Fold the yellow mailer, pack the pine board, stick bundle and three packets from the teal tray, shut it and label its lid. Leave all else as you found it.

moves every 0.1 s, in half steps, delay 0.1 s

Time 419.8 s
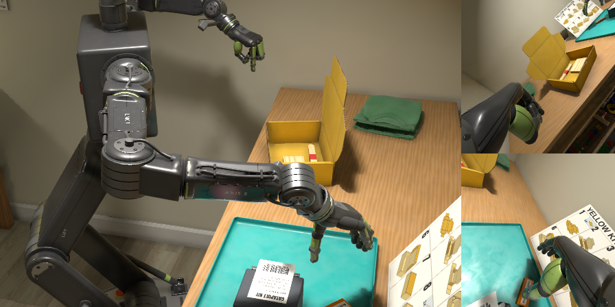C530 R550692478502600501588498547086t515496624i521598626m504597626r487598622l473595607e455633467 L515678689522597485420526554000t521456581i518452625m506457574r490460567l478462560e415634732

R499526465499496502500
R499530467499496502500
R498530469499494502500
R498528472
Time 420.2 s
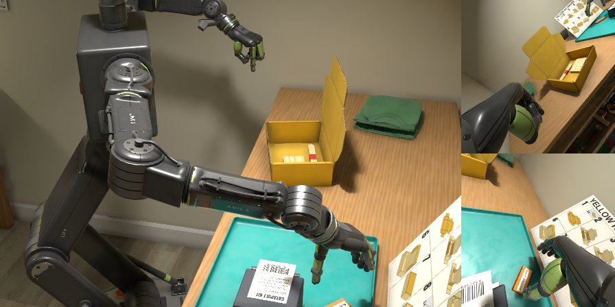C530 R550698470501600500586499550086t515496624i521598626m504597626r487598622l473595607e459634468 L515678689522597485420526554000t521456581i518452625m506457574r490460567l478462560e415634732

R499516483500498500500
hold
hold
hold
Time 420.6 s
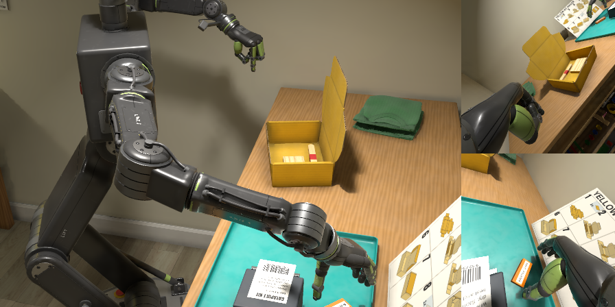C530 R550701467500600500586500552086t515496624i521598626m504597626r487598622l473595607e460634468 L515678689522597486420526554000t521456581i518452625m506457574r490460567l478462560e415634732

hold
R499498502
R499498504
hold
hold
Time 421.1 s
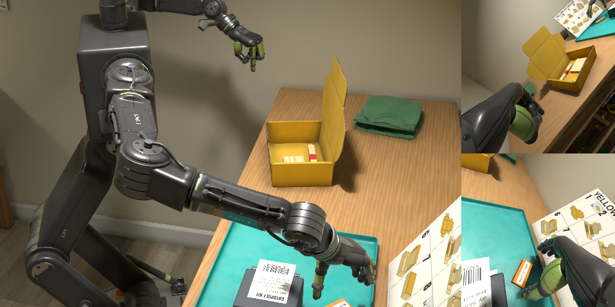C530 R550701467500600500586500552086t515496624i521598626m504597626r487598622l473595607e460634468 L515678689522597485420526554000t521456581i518452625m506457574r490460567l478462560e415634732

hold
R496510502t500503501r500499500
R495524503t500508501i500497501m500498500r500498500l499502499
R496536502t500502500i500501500m500500499
R499542502t500504500i500498500m500499500r500498500l499501500
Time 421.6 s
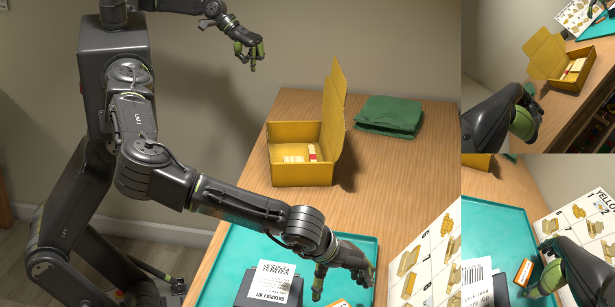C530 R549705467500600500586500552081t515501625i521597626m504596626r487597622l473595607e461635468 L515678689522597485420526554000t521456581i518452625m506457574r490460567l478462560e415634732

R500546503t500497499i500502499
R499544502t500503500i500498500m500498500
R499536502t500498500i500501500m500499500r500499500
R497528500t500505500i500498500m500498500
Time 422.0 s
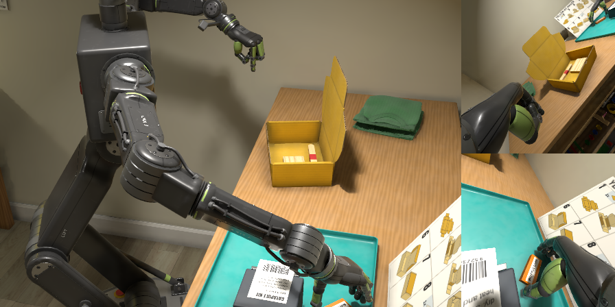C530 R549715468500600500586500552080t515501625i521597626m504595625r487596622l472596607e464637469 L515678689522597485420526554000t521456581i518452625m506457574r490460567l478462560e415634732

R498514499t500498499i500498499m500499500
Rt500502500i500499500
Rt500496500i500499500
Rt500506500i500494500m500494500r500495500l500496502
